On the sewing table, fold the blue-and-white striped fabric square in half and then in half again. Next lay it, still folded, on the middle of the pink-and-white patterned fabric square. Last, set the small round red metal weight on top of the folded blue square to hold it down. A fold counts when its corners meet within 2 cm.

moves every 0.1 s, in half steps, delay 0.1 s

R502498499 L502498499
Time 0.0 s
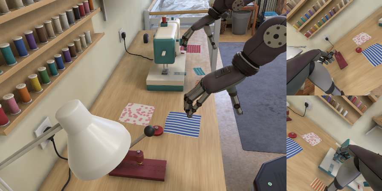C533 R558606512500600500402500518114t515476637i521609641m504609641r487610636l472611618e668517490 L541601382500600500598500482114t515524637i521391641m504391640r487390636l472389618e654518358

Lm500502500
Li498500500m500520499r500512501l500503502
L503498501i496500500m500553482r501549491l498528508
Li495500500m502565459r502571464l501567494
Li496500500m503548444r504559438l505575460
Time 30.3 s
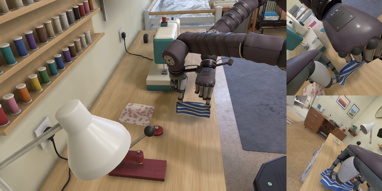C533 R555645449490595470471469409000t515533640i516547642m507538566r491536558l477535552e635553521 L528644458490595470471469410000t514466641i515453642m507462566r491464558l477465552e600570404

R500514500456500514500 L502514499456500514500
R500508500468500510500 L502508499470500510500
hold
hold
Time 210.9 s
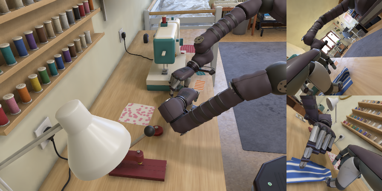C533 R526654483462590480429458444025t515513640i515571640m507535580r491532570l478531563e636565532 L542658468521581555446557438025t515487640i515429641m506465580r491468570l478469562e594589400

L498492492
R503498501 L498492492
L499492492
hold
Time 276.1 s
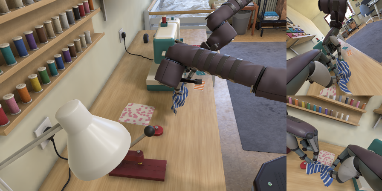C533 R532625469471591472410484540000t514536640i516546642m507538566r491536557l477535551e644540517 L523625450506594534483534408000t515465641i515451641m507462566r491463558l477465552e595580368

hold
hold
hold
R499500498511500501500 L500500500504500499500
R499502496522502503500 L498502501508500499500
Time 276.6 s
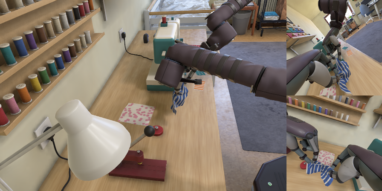C533 R532625469471591472410484540000t514536640i516546642m507538566r491536557l477535551e644540516 L523625450506594534483534408000t515465641i515451641m507462566r491463558l477465552e595581368

R496504493537502505500 L494504500514500498500
R493504492548502506500 L491506499518500496500
R489506491557502507500 L487506498520500496500
R488506489561502508500 L487508500522500497500
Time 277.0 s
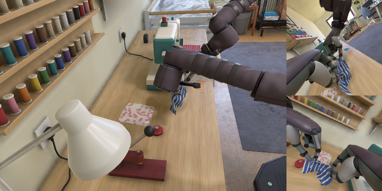C533 R531626470469595493411473536000t514536640i516546642m507538566r491536557l477535551e640539508 L522626450508591542484542411000t515465641i515451641m507462566r491463558l477465552e594585369

R489508491559502508500 L488506502522500497500
R491506492555502508500 L492506501520500496500
R492506494546502506500 L492506501516500497500
R494504496535502504500 L494504502512500498500
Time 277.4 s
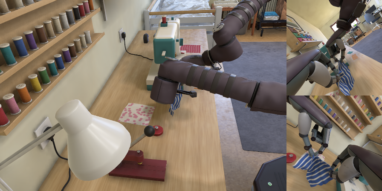C533 R529628470465590525412459525000t514536640i516546642m507538566r491536557l477535551e634541496 L519627451510584553485554417000t515465641i515451641m507462566r491463558l477465552e593591371

R499502496522502503500 L498504501508500499500
hold
R502500499
hold
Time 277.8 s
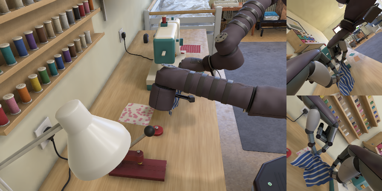C533 R528628470463586536413454520000t514536640i516546642m507538566r491536557l477535551e632542493 L519628451510582557485558420000t515465641i515451641m507462566r491463558l477465552e593592372

hold
hold
hold
hold
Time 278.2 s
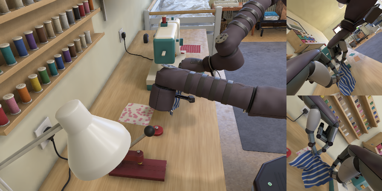C533 R528628470463586537413454520000t514536640i516546642m507538566r491536557l477535551e632542492 L518628451510582557485558420000t515465641i515451641m507462566r491463558l477465552e593592372

hold
hold
hold
R506506500 L508506499
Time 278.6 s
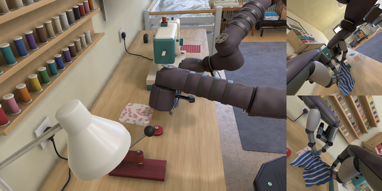C533 R528628470463586537413454520000t514536640i516546642m507538566r491536557l477535551e632542492 L518628451510582557485557420000t515465641i515451641m507462566r491463558l477465552e593592372

R512516498 L512514498
R525528494497498503500 L523524495496500501500
R536534488494498508500 L537530490492500501500
R551538484493498511500e499502503 L550534484488500502500
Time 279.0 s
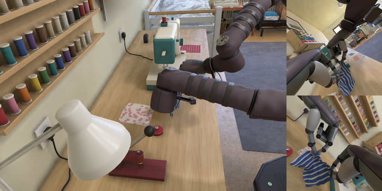C533 R530632469462586536414454520000t514536640i516546642m507538566r491536557l477535551e632542492 L521631451510583556485556419000t515465641i515451641m507462566r491463558l477465552e594593366

R561540480493498511500e498504501 L561538480488500502500
R569544480493498511500 L569542478488500502500
R573548479492498513500 L572546477488500502500
R574552476492500513500 L572550477488500502500
